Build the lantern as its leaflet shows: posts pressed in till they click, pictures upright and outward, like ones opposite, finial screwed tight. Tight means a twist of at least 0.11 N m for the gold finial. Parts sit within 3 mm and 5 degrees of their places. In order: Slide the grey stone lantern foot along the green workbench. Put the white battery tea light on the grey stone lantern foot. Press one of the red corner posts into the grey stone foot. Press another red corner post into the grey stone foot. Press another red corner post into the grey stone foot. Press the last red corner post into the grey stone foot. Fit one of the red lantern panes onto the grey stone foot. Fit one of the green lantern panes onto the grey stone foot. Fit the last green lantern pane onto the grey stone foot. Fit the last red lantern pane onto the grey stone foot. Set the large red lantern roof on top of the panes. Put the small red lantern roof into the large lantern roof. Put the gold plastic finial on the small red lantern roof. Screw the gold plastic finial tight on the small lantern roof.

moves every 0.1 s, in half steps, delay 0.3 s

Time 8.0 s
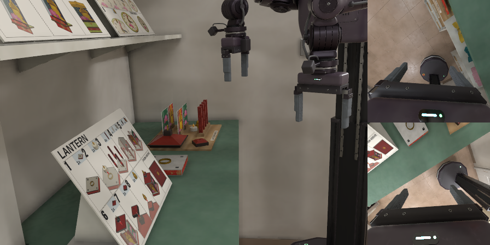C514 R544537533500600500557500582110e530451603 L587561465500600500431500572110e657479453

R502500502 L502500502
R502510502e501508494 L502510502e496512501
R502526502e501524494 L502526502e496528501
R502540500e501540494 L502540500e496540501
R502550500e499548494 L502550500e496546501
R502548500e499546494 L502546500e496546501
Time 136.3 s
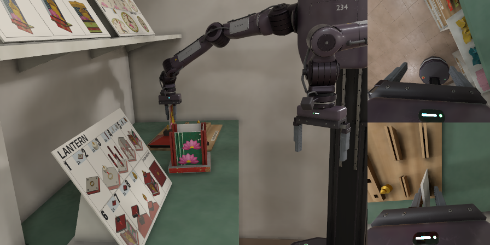C514 R479606689501600500402500521014e542503650 L586582465500600500431500572110e657500453

hold
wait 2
R504480501
R504464501
R502462498500502502500
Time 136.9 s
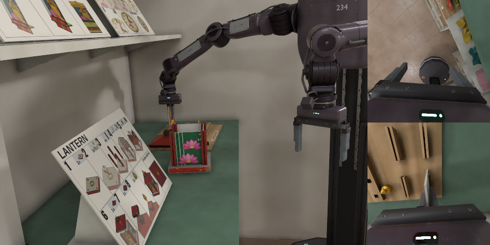C514 R479606689501600500402501521002e542503650 L587582465500600500431500572110e657500453

R504470497500506502500
R506478497500516502500
R508484497500524500500
R515486492500530500500
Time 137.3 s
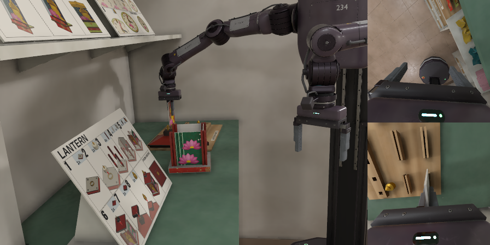C514 R479599689500600500403500523002e543499652 L587582465500600500431500572110e657500453

R524484487500534500500
R531484480498536500500
R538486473498538500500
R539490465500538500500
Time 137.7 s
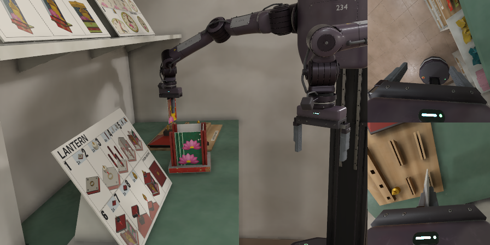C514 R482596687500600500412500547002e546496656 L586582465500600500431500572110e657500453

R537494461500536500500
R536500456498536500500
R535502452498538498500
R531504452500538500500
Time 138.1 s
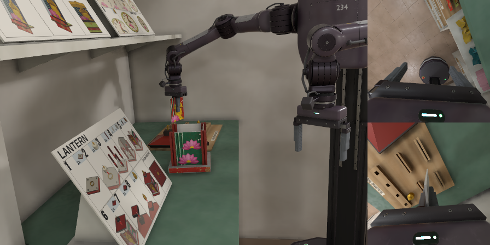C514 R489595680500600500426500568002e556494666 L587582465500600500431500572110e657500453

R529504451500536500500
R527502451498536500500
R525502447498538500500
R521502446500538500500
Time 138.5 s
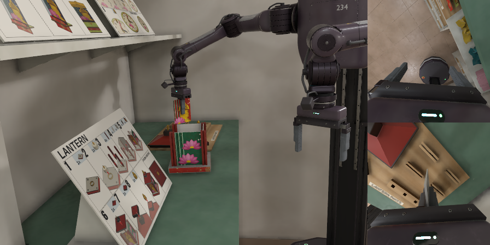C514 R495596670500600500448500586002e563494670 L586582465500600500431500572110e657500453

R517500446500538500500
R516496442500538500500
R514494439500536500500e495508495
R512492437498536500500e491510495
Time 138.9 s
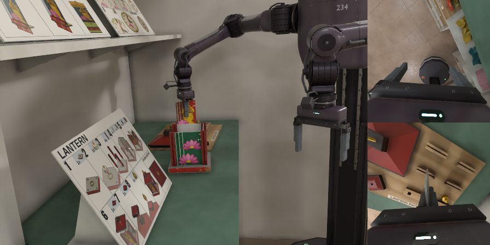C514 R500597656500600500479500598002e565494672 L587582465500600500431500572110e657500453

R513490435498538500500e487506492
R511486433500538498500e481506487
R505480428500536500500
R504478426500536500500
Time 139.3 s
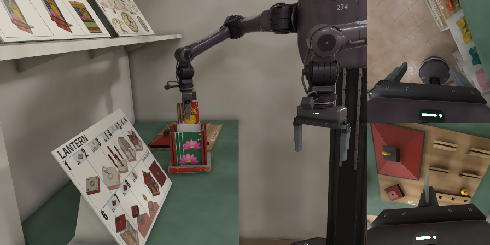C514 R502595642500600499507501600002e564496671 L587582465500600500431500572110e657500453

R502476426500538500500
R498468421498538500500
R497464417498538500500
R495460415500538498500
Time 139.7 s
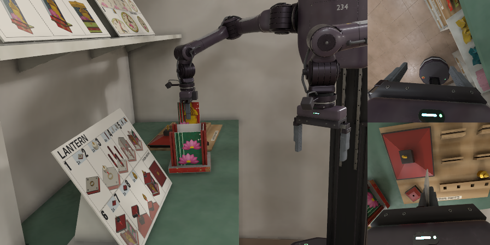C514 R502591626500600499534501594002e559496668 L587582465500600500431500572110e657500453

R494454410500536500500
R490452408500536500500
R486452407500538500500
R484448405500538500500
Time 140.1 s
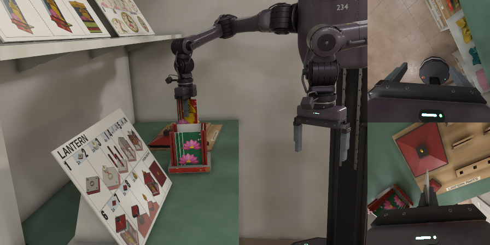C514 R500583609500600499556501583002e550494660 L586582465500600500431500572110e657500453

R482444407498538500500
R483448411498538500500e457468426
R485452417500538500500e462454422
R484454421500538500500e468452421
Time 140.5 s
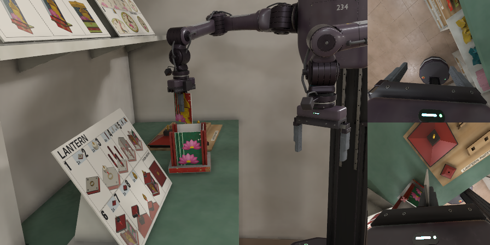C514 R495571586500600498580501560002e539490647 L586582465500600500431500572110e657500453

R486460425500536500500e474454420
R485472431500536500500e480462423
R486480440498538500500e485472429
R490490450498536500500e489484442
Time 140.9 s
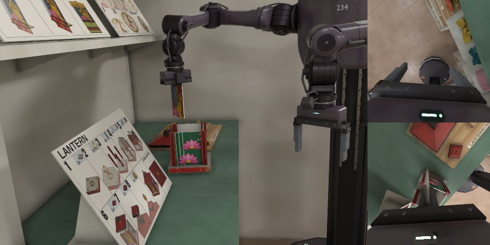C514 R491563571500600499592501539002e532480631 L586582465500600500431500572110e657500453

R493500461500534500500
R497510473500530500500
R500516486500524502500
R501516494500518502500
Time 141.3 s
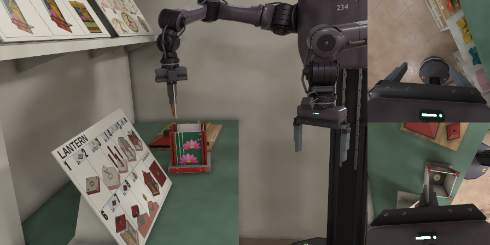C514 R488561558500600499600500509002e530476620 L587582465500600500431500572110e657500453

R503514496500512500500
R502512498498508500500
R504512501498506500500
R504510503
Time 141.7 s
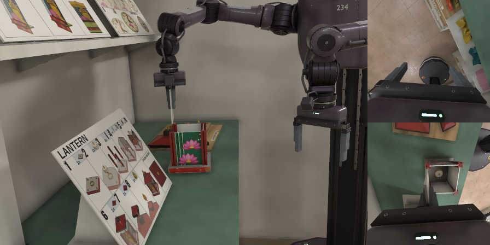C514 R487565557500600499600500496002e529478617 L587582465500600500431500572110e657500453

R504508501
R504506501
R502504500
hold
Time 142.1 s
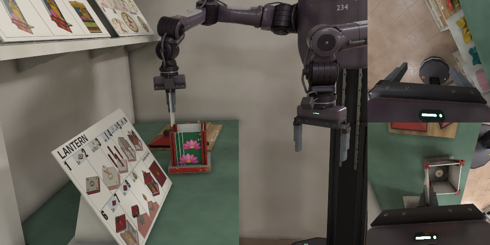C514 R488568557500600498600500494002e529479617 L586582465500600500431500572110e657500453

hold
R504498501
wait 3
R504498503
hold
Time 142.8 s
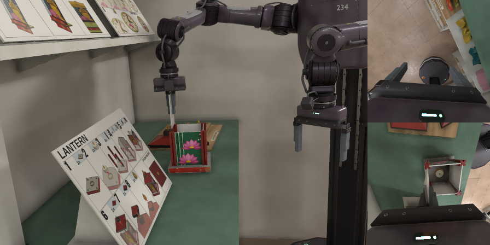C514 R487568557500600498600500494002e529480617 L586582465500600500431500572110e657500453

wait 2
R504498501502500500500
R504502501
R504504501502502500500
R504506501502502500500
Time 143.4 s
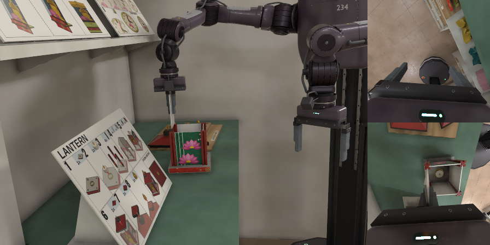C514 R487569557500600498600500494002e529480617 L586582465500600500431500572110e657500453

R504508499502500500500
R504510499
R502510500
R504510503
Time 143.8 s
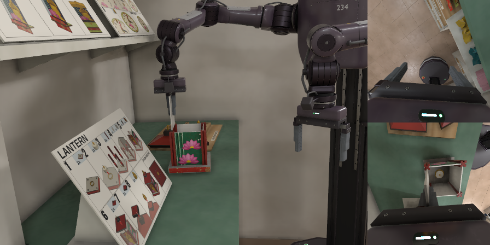C514 R487571557500600500600500494002e528480616 L586582465500600500431500572110e657500453

R504506503
hold
hold
R504512501
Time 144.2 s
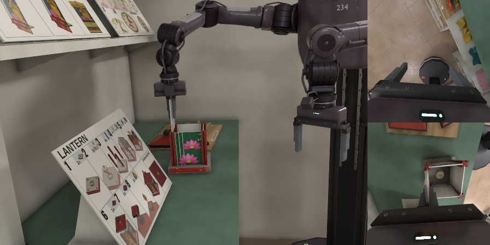C514 R487573557500600500600500494002e528481616 L586582465500600500431500572110e657500453

R504528503
R504540503
R503546504
R501550504
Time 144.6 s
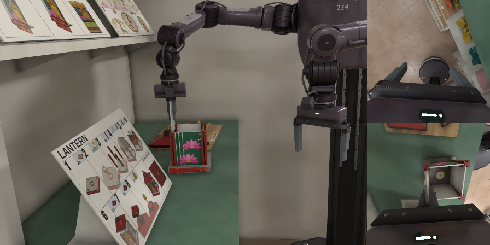C514 R487577557500600500600500494002e528483615 L587582465500600500431500572110e657500453

R501552504e497516475
R503552504
R504548503
R504544503
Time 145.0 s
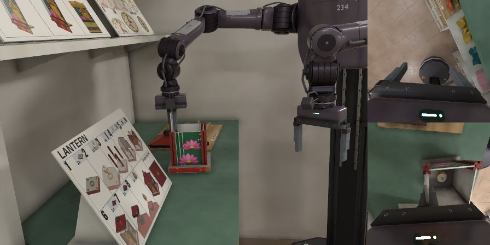C514 R487588557500600500600500494002e527487613 L587582465500600500431500572110e658501453

R504538503
R504528503
R504520503
R502512502
